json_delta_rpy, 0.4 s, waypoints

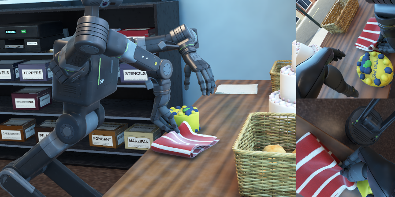R 452 -215 833, 66 -5 -75, -75 6 -66, 0, tips 15 38 125, 22 50 126, 4 47 125, -13 47 122, -27 49 109. L 490 -43 943, 0 0 -100, -77 64 0, 96, tips 16 12 123, 21 -106 124, 4 -106 125, -13 -107 122, -28 -103 103. Camera 900 -1663 1315, -34 91 -23, 94 33 -6

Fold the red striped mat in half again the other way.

{"right": {"position": {"x": -0.1, "y": -0.9, "z": 15.3}, "rotation": {"roll": -0.3, "pitch": -3.5, "yaw": 0.0}, "thumb": {"thumb_x": 6.7, "thumb_y": 47.2, "thumb_z": -30.0}, "index": {"index_x": -4.3, "index_y": -26.6, "index_z": -14.6}, "middle": {"middle_x": 1.9, "middle_y": -12.3, "middle_z": -7.4}, "ring": {"ring_x": 0.0, "ring_y": 0.2, "ring_z": 0.0}, "little": {"little_x": 0.1, "little_y": 0.3, "little_z": 0.0}}, "left": {"position": {"x": -0.3, "y": -0.1, "z": 0.2}, "thumb": {"thumb_x": -0.1, "thumb_y": -0.4, "thumb_z": 0.4}, "index": {"index_x": 0.0, "index_y": -0.8, "index_z": 0.1}, "ring": {"ring_x": 0.0, "ring_y": -0.1, "ring_z": 0.0}, "little": {"little_x": -0.2, "little_y": -1.7, "little_z": -0.1}}}
